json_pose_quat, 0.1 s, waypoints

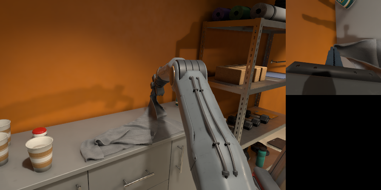R 345 -956 996, 30 -72 -62, -29 55 -78, 3. Camera 190 274 1349, 17 -94 -28, -98 -19 3
{"arm": {"position": [0.345, -0.956, 0.996], "rotation": [0.073, -0.200, 0.878, -0.428], "gripper": 0.003}}

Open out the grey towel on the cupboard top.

{"arm": {"position": [0.375, -0.985, 0.952], "rotation": [0.076, -0.177, 0.872, -0.449], "gripper": 0.000}}
